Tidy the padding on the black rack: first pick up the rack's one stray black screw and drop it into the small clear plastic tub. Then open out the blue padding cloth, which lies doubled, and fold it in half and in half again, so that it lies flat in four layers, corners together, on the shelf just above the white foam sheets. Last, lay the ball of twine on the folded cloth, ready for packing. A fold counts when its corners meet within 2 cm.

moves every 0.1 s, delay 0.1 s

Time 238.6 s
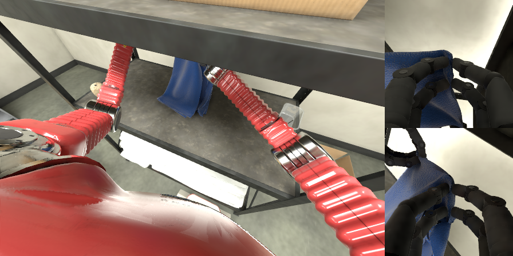C555 R514561410486505599580442514000t520495647i518511646m482509644r482492646e568577287 L485561437580514559511401507001t516510647i518492644m482494644r482510647e424587329 E525554

R521483512508502489500 L519484510504498492500e524501506
R522483512508502490500 L519483510505498492500
R522483513509502490500 L519483509504498491500
R522483513509502490500 L519483509504498491500i500538474
R520483512508501490500 L519483510504498491500
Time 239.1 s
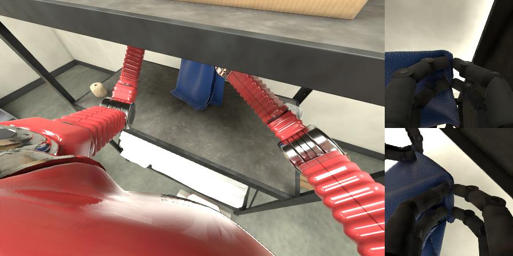C555 R526553418489492599567426502000t520495647i518511646m482509644r482492646e571573289 L496553443579497562496400500001t516510647i518493644m482495644r482510647e436587332 E525554

R521483512508502489500e504489504 L519483510504499491500
R522483512508502489500 L519483509504499491500
R521482512508502490500 L519484509504498492500
R520483512508502491500 L519484509504498492500
R517484510507502491500 L516485508504498492500
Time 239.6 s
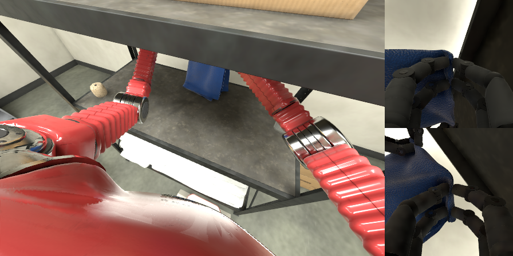C555 R537544425489480597552415489000t520495647i518511646m482509644r482492646e570568291 L506544449575481563481402493001t516510647i518493643m482495644r482510647e449583336 E525554

R514488508506502492500 L513488507503499493500
R508492504 L508492503
R502497500 L502495500
hold
hold
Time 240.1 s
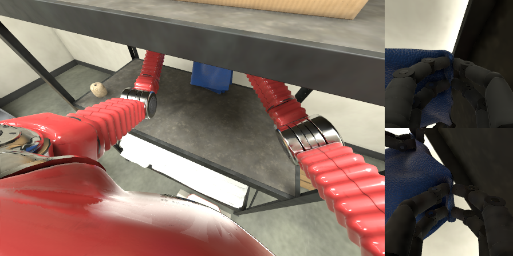C555 R541541428489476597546413484000t520495647i518511646m482509644r482492646e566567292 L510541451574475563475404490001t516510647i518493643m482495644r482510647e454580337 E525554

hold
hold
R499497498 L499498498
R499497497
L499497498
